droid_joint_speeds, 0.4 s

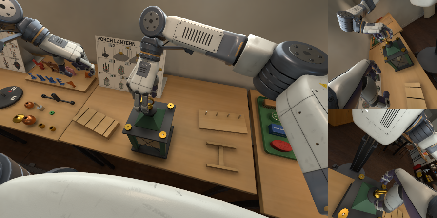R joints 90 -5 -86 72 126 -94 -91, 392 135 1076, -1 1 -100, -99 17 1, 54, tips 15 12 124, 24 81 125, 6 82 126, -10 40 66, -21 39 60. L joints 77 87 -69 103 123 -80 -61, 426 394 1103, 0 0 -100, -25 97 0, 37, tips 15 -11 113, 15 -82 113, 6 -43 74, -10 -40 66, -22 -39 60. Torso joints 752. Base. Head 14 55. Camera 120 17 1452, 56 14 -82, 24 -97 0

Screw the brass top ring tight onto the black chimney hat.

[0.15, 0.58, -0.18, 0.89, -0.27, 1.37, 1.85, 0.76, 0.000, 0.042, 0.000, 0.000, -0.041, 0.000, 0.000, -0.046, 0.000, 0.000, 0.000, 0.000, 0.000, 0.000, 0.000, 0.00, 0.01, 0.00, -0.01, 0.01, 0.00, -0.01, 0.62, 0.000, 0.000, 0.000, 0.000, 0.000, 0.000, 0.000, 0.000, 0.000, 0.000, 0.000, 0.000, 0.000, 0.000, 0.000, -0.001, 0.000, 0.000, 0.000, 0.00, 0.00]
